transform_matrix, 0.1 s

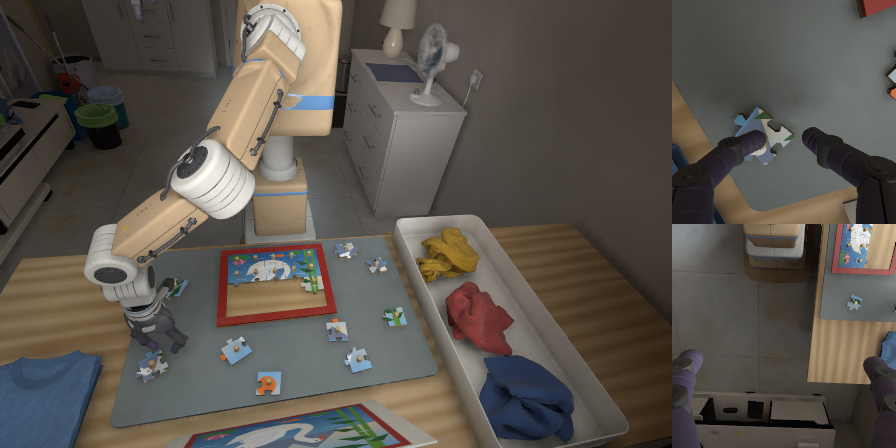R 279 54 616, 0 0 -100, 0 100 0, 126, tips 0 -74 146, 0 74 147. L 288 556 73, 0 -1 -100, -95 32 0, 29, tips 0 23 146, 0 -23 146. Base. Camera 59 970 805, -21 -71 -68, -98 19 10
right matrix: -1.000 0.000 -0.001 0.279 0.000 1.000 -0.003 0.054 0.001 -0.003 -1.000 0.616; gripper: 0.126; thumb: 0.000 -0.074 0.146; index: 0.000 0.074 0.147
left matrix: -0.319 -0.948 -0.001 0.288 -0.948 0.319 -0.006 0.556 0.006 -0.001 -1.000 0.073; gripper: 0.029; thumb: 0.000 0.023 0.146; index: 0.000 -0.023 0.146
base: 0.000 0.000 0.000

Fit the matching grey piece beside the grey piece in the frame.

right matrix: -1.000 0.000 -0.001 0.279 0.000 1.000 -0.001 0.054 0.001 -0.001 -1.000 0.616
left matrix: -0.291 -0.957 -0.004 0.314 -0.957 0.291 -0.004 0.568 0.005 0.003 -1.000 0.072
